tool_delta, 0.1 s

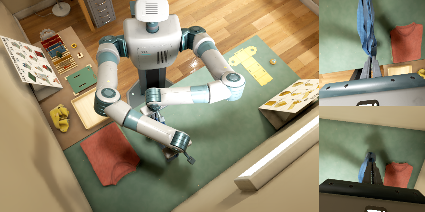R 85 1098 166, 0 100 -1, -86 -1 -52, 4. L -18 1097 357, 0 100 1, -84 0 -54, 6. Base. Camera 1452, 1 94 35, 100 -1 0

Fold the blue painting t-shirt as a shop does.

R481532478501499515499 L482507479500500513499 B500500500
